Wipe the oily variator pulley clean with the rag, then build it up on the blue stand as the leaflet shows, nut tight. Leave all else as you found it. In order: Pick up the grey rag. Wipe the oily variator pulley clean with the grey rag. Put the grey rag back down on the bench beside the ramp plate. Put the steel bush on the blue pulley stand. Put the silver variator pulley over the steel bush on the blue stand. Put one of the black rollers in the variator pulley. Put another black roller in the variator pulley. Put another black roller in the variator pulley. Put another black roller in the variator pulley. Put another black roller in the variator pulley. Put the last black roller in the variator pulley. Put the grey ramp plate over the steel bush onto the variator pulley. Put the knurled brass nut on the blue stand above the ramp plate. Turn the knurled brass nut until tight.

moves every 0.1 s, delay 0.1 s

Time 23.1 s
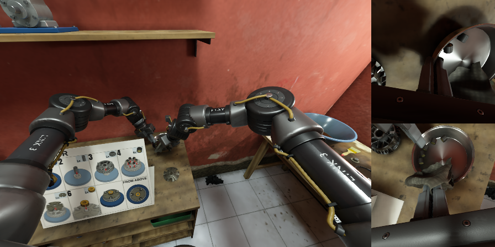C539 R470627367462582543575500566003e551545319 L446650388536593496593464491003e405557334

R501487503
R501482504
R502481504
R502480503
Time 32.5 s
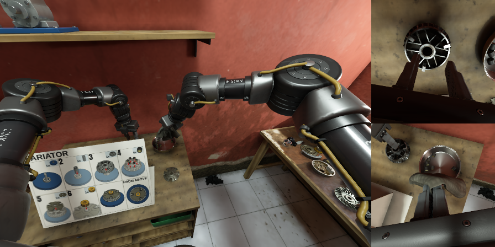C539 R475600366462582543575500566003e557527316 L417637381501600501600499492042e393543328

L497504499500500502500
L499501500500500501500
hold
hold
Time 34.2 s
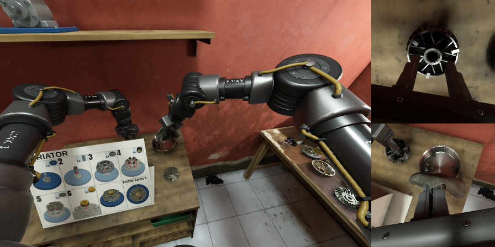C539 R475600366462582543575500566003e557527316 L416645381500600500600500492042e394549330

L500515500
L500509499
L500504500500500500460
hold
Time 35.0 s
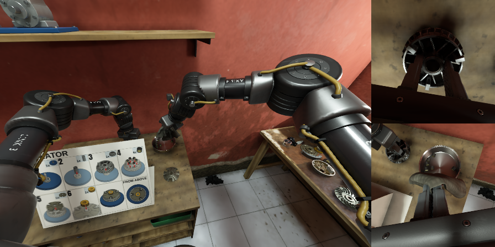C539 R475600366462582543575500566003e557527316 L416650381500600500600500492033e395552330

R504492496502499503500 L501481500
R507490495503499504500e517495499 L502467499500500499500
R507489493504499505500e519496499 L505458498500501497500
R509486491505497508500e530497498 L514457496499503490500
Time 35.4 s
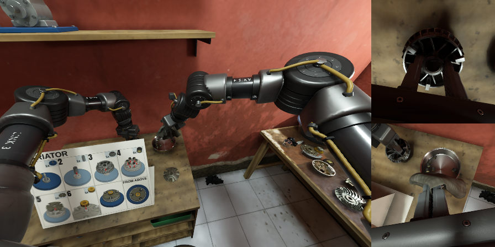C539 R477597365458578546574501567003e563526315 L417640380502600500600498492033e393546328

R511482488507496510500 L525461493497505482500
R513480487508496512500 L537467490495507473500e482492489
R514479485509496512500 L545469487495509467500
R515479482510496513500 L548468485494510464500
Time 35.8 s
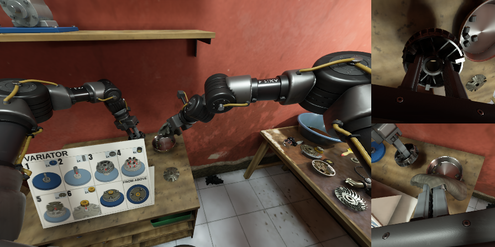C539 R481589360444566551570505571003e580526314 L430626377534594493593466484033e386542324

R515477479511497514500 L547465483493511463500
R516476478511497516500 L547460481492512463500
R516477479511497516500 L546456479492513464500
R513480482510497515500 L544451479491513465500
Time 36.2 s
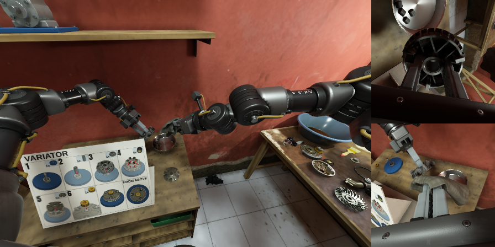C539 R488580352431545557566508575003e598534311 L449611370571566477562425477033e382548323

R509482485509498513500 L543447478489514465500
R507484487508499512500e524527493 L541444479489515465500
R505484488507500512500 L539445481489515465500
R500491495504500508500 L536447484489514466500
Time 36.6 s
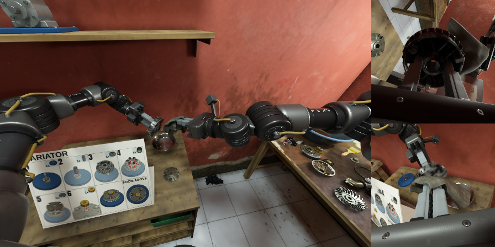C539 R491573346424526560564510577003e609544308 L465590362586524454517403482033e386555326

R493497503502500504500 L534450486490513467500e519537509
R488501509501500502500 L527459490491510472500e519536507
R487502509 L518470493493507479500
R489502507501499501500 L511480496496504487500
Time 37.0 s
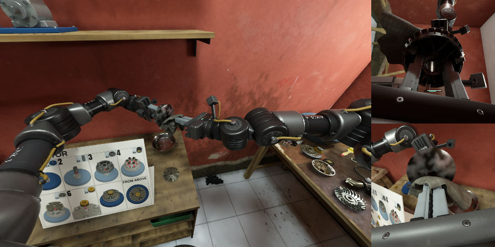C539 R487573348423522560563511577003e606549309 L476573357580486441478403494033e394567329

R492502504 L507488496498503493500
R494501504
R494501503 L502498499499501498500
R495501503 L500500500
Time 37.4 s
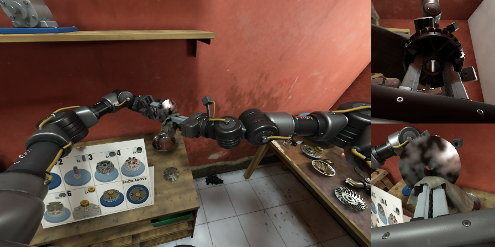C539 R484573350422521560562511577003e603551311 L477570357577480440472404496033e396569330

hold
hold
hold
hold
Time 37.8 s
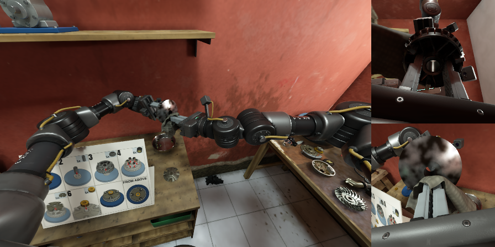C539 R484574351423521560563511577003e603551311 L477570357577480439472404496033e396570330

hold
L499499499
hold
hold
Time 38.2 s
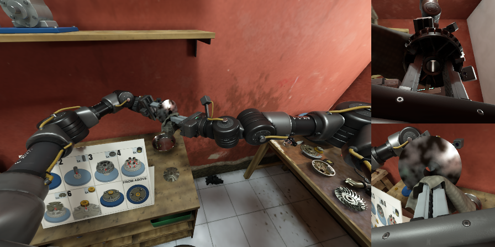C539 R484574351423521560563511577003e603551311 L477570357577480440472404496033e396570330

hold
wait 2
L500499499
R497498497
R492496493
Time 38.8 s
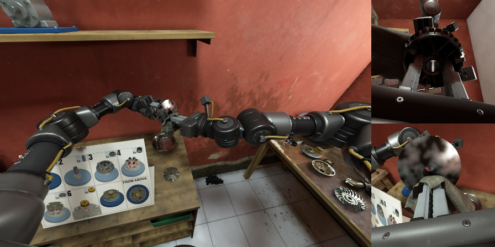C539 R484573350423521560563511577003e603551311 L477570356577480440472404496033e396570329

R488492491
R487488493
R489484498
R493483502
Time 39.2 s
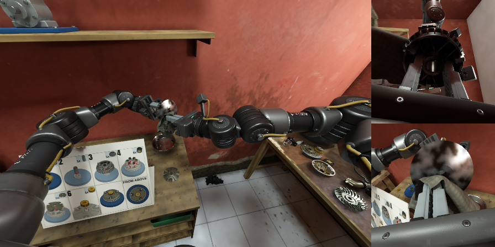C539 R479569348423521560563511577003e599546313 L477570356577479439472404496033e396570330

R497482507
R501484512
R505487516
R509492519
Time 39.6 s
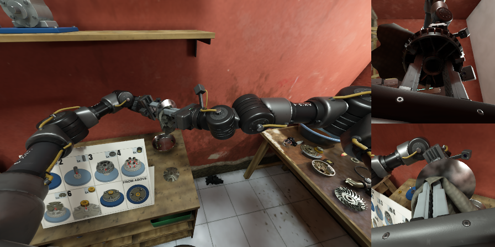C539 R479564351422521559562511577003e598541312 L477570357577479440471404497033e396570330

R511498520
R512506518
R512513514
R510519510500501500500
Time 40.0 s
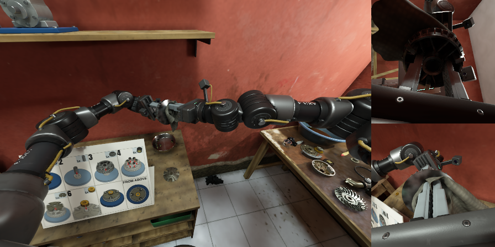C539 R484564358422521560562511577003e602544311 L477570357577479440472404497033e395570329

R506522504
R502524498
R497524492
R492521486
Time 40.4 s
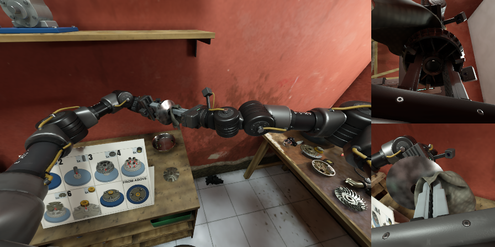C539 R486572358423520560563511577003e604552311 L477571357577480440473404496033e395569329

R487516482
R484507481
R482499482
R481491484
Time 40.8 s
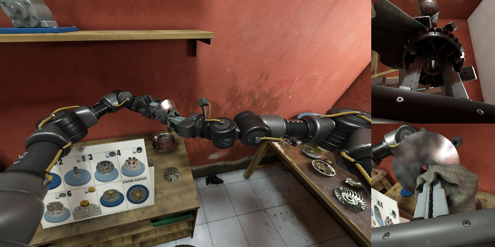C539 R481576350423521560563511577003e600555313 L476570357577480439472404496033e395569330

R483483488
R486477493
R491474501
R497474509
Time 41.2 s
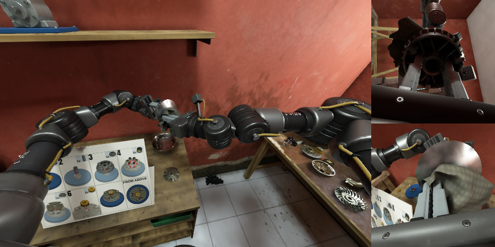C539 R476568347423521560563511577003e595547314 L477570357577479439471404497033e396569330

R503477516
R509482521
R513490524
R516500524
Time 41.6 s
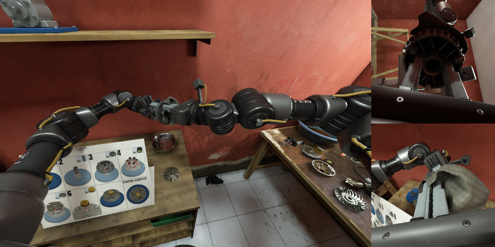C539 R479560354423521560563511577003e598542313 L477570357577479440472404497033e396570330

R517510522
R517518519
R513525512
R508530505
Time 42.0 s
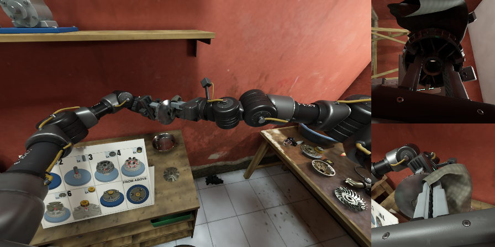C539 R486565361423521560563511577003e603549311 L477571357577480440472404497033e395570329

R502532496
R496530488
R489524481
R483518476
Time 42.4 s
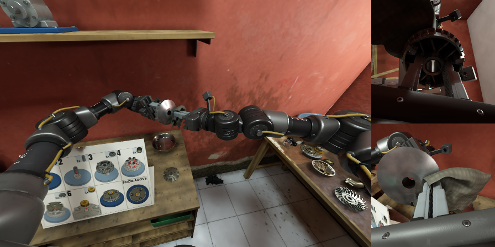C539 R486576357423521560563511577003e604559311 L476570357577480440472404496033e395569329

R478508475
R477497476
R477486479
R479477486
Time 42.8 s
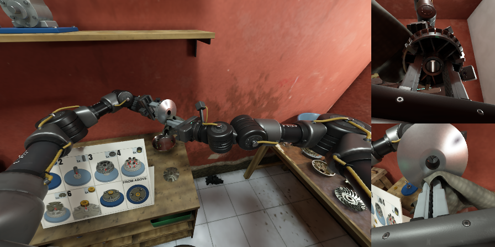C539 R478576348423521560563511577003e598559314 L476570357577480439472404496033e395569330

R484470494
R491467503
R499469512
R505472520
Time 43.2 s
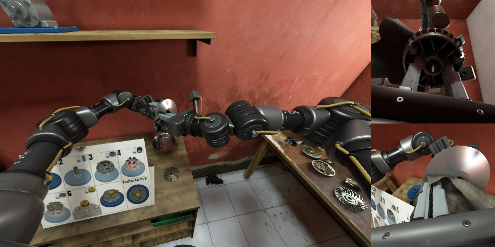C539 R475565347423521560563511577003e594547315 L477570357577479440471404497033e396570330

R512478526
R517488529
R516493526
R509500514
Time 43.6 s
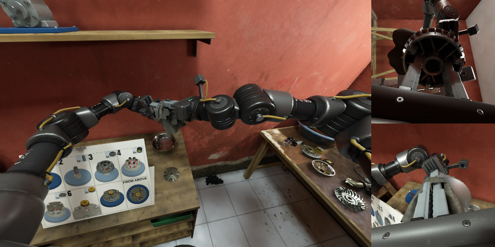C539 R480559356423521560563511577003e598545313 L477571357577479440472404497033e396570329

hold
hold
hold
hold
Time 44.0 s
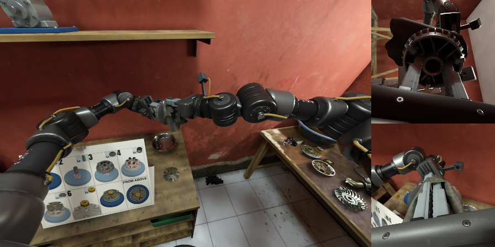C539 R481559357423521560563511577003e599546313 L477570357577479440472404497033e396570330

hold
hold
hold
R506499495
R514498490
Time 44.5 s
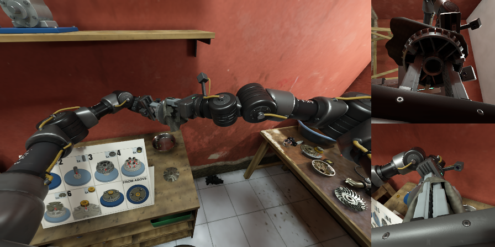C539 R481559357423521560563511577003e600545312 L477570357577479440472404497033e396570329

R524497483499500499500
R531501479498501496500
R536515480495501489500e523475483
R535533485491502482500e514467485
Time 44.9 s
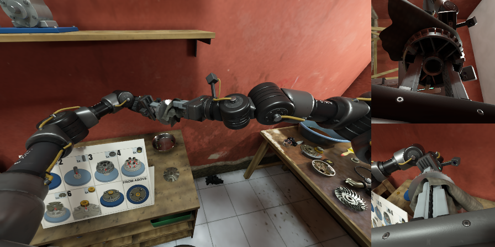C539 R491559350424525560564510576003e609541307 L477570356577480439472404496033e395570329

R529551491487503476500
R519562496483505474500
R502566502481506476500
R487565506481507480500e442489523
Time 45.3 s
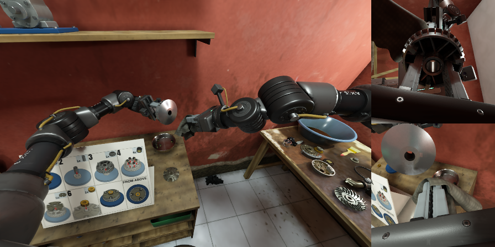C539 R501579348439557556569504572003e602531308 L477570356577480439472404496033e395570330

R475561509483508484500
R471556511485509486500
R468549513488510489500
R467542516491511491500
